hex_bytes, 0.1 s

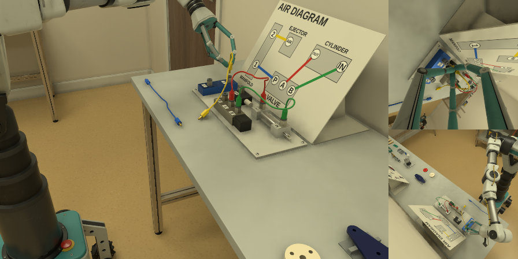R 108 404 1059, 46 67 -58, 41 -74 -54, 2, tips 0 -1 196, 10 4 198, -10 4 198. Base. Camera 494, 0 52 85, 100 0 0

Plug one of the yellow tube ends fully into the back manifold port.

800800800800800800FFF800800800800800800800800800800800800
